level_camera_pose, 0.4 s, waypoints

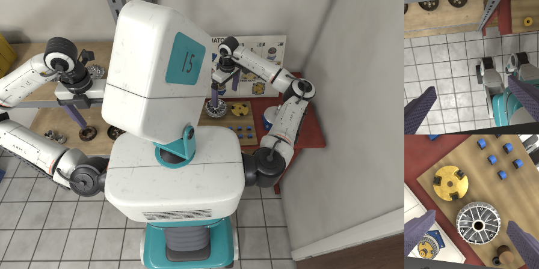R 88 781 727, 1 100 -1, -68 0 -73, 128. L -326 581 433, 0 100 0, 100 0 4, 128. Base. Camera 912, -2 83 55, 100 2 0
R522695432501600499432500427128 L419645358500600500600500504128 B500500500

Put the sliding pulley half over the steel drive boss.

R512709434500600500433500426128
